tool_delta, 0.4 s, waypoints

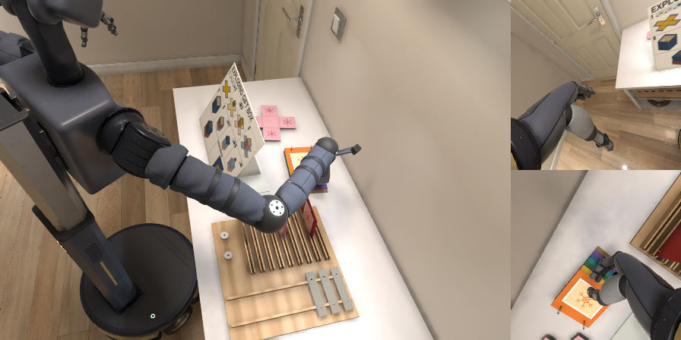R 283 939 776, -4 63 78, 17 77 -61, 16, tips 15 31 124, 24 62 125, 7 62 125, -10 40 66, -21 39 60. L -501 660 1096, 0 100 0, -66 0 -75, 96, tips 15 12 123, 21 -106 124, 4 -106 125, -13 -107 122, -28 -104 102. Base. Camera 1002, 5 78 63, 100 -6 0

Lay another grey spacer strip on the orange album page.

R504474468486498499499t500500500i500500500m500500500l500500500 L500500500 B500500500
